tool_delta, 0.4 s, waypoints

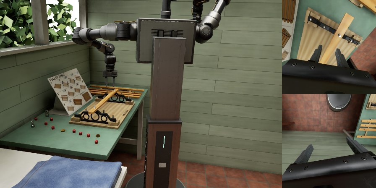R 443 79 1920, 0 100 0, -100 0 -7, 110. L -230 483 1774, 0 100 0, 100 0 2, 44. Base. Camera 642, 1 30 96, 100 -3 0

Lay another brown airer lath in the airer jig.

R500500500 L500500500 B539500489
